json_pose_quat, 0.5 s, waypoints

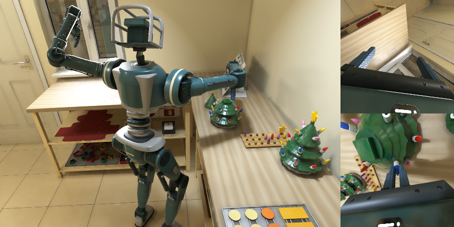R 516 -334 144, -29 -19 -94, 73 60 -34, 11. L 83 632 538, 5 64 -77, -2 77 64, 110. Base. Camera -808 -734 835, 71 49 -51, 54 -84 -5
{"right": {"position": [0.516, -0.334, 0.144], "rotation": [0.090, -0.423, -0.889, 0.148], "gripper": 0.011}, "left": {"position": [0.083, 0.632, 0.538], "rotation": [0.026, -0.002, 0.940, 0.341], "gripper": 0.110}, "base": [0.000, 0.000, 0.000]}

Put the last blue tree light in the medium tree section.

{"right": {"gripper": 0.022}}
